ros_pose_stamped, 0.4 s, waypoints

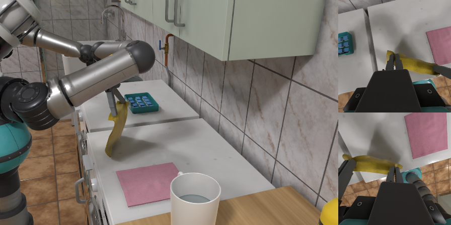R 382 -161 1040, 7 -14 -99, -93 -38 -1, 4. L 499 -120 1040, 33 -43 -84, -80 -60 0, 4. Camera -545 -799 1542, 83 37 -41, 42 -91 3
right_pose: {position: {x: 0.3816, y: -0.1611, z: 1.0403}, orientation: {x: 0.827, y: -0.556, z: 0.069, w: 0.041}}
right_gripper: {position: 0.0036}
left_pose: {position: {x: 0.4990, y: -0.1203, z: 1.0402}, orientation: {x: 0.859, y: -0.426, z: 0.255, w: 0.127}}
left_gripper: {position: 0.0038}

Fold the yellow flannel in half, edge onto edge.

right_pose: {position: {x: 0.4095, y: -0.2272, z: 0.9763}, orientation: {x: 0.827, y: -0.556, z: 0.070, w: 0.041}}
right_gripper: {position: 0.0000}
left_pose: {position: {x: 0.5257, y: -0.1863, z: 0.9771}, orientation: {x: 0.858, y: -0.426, z: 0.256, w: 0.127}}
left_gripper: {position: 0.0053}
